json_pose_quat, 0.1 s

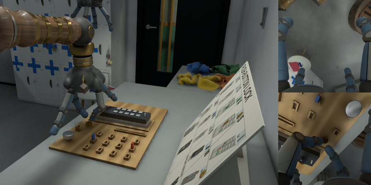R 629 -56 46, 3 5 -100, -87 50 0, 13, tips 0 -19 174, 138 0 164, 0 14 172, -141 0 162. L 489 543 284, 0 0 -100, 0 -100 0, 195, tips 0 110 179, 110 0 179, 0 -110 179, -110 0 179. Camera 839 -767 402, -5 94 -34, 100 7 3
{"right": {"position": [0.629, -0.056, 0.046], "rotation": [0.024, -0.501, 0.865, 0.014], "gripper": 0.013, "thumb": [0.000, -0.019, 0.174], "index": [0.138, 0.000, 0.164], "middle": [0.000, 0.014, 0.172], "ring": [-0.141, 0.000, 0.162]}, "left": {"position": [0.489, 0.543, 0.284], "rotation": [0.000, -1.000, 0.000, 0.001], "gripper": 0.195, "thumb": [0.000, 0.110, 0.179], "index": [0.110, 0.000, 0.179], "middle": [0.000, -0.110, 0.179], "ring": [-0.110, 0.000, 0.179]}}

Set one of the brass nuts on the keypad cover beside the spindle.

{"right": {"gripper": 0.000, "thumb": [0.000, -0.009, 0.169], "index": [0.132, 0.000, 0.168], "middle": [0.000, 0.000, 0.164], "ring": [-0.133, 0.000, 0.168]}}
